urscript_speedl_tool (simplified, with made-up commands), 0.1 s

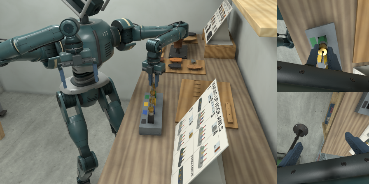R -230 450 901, 8 99 -12, 94 -4 34, 110. L 68 624 1209, 1 100 3, 83 1 -55, 22. Base. Camera 1565, -1 48 87, 100 2 0

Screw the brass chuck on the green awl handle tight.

right: speedl(in_tool([0.000, 0.000, 0.000, 0.00, 0.00, 0.00]), a=5)
right: rq_move(0)
left: speedl(in_tool([-0.002, -0.001, 0.010, -0.03, -0.05, 2.12]), a=5)
left: rq_move(226)
set_base([0.000, 0.000, 0.00])
